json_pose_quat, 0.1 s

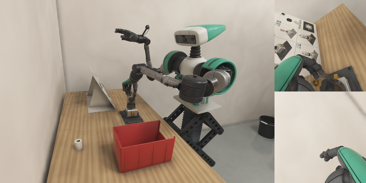R 422 -319 521, 71 70 -6, 67 -65 37, 96, tips 15 -12 123, 23 106 124, 6 106 125, -10 40 66, -21 39 60. L 428 -67 152, -1 1 -100, -23 97 1, 46, tips 14 -16 124, 24 -78 125, 6 -77 125, -9 -40 61, -21 -40 56. Base. Camera 719 833 511, -32 -89 -33, -94 33 4
{"right": {"position": [0.422, -0.319, 0.521], "rotation": [0.136, -0.611, -0.397, -0.671], "gripper": 0.096, "thumb": [0.015, -0.012, 0.123], "index": [0.023, 0.106, 0.124], "middle": [0.006, 0.106, 0.125], "ring": [-0.010, 0.040, 0.066], "little": [-0.021, 0.039, 0.060]}, "left": {"position": [0.428, -0.067, 0.152], "rotation": [0.004, 0.116, -0.993, -0.006], "gripper": 0.046, "thumb": [0.014, -0.016, 0.124], "index": [0.024, -0.078, 0.125], "middle": [0.006, -0.077, 0.125], "ring": [-0.009, -0.040, 0.061], "little": [-0.021, -0.040, 0.056]}, "base": [0.000, 0.000, 0.000]}

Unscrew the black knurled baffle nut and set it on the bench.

{"right": {"rotation": [0.137, -0.611, -0.397, -0.671]}, "left": {"position": [0.427, -0.069, 0.152], "rotation": [0.003, 0.324, -0.946, -0.007], "gripper": 0.032, "thumb": [0.018, -0.046, 0.117], "index": [0.022, -0.062, 0.122], "middle": [0.006, -0.063, 0.121], "ring": [-0.009, -0.040, 0.059], "little": [-0.020, -0.041, 0.054]}}
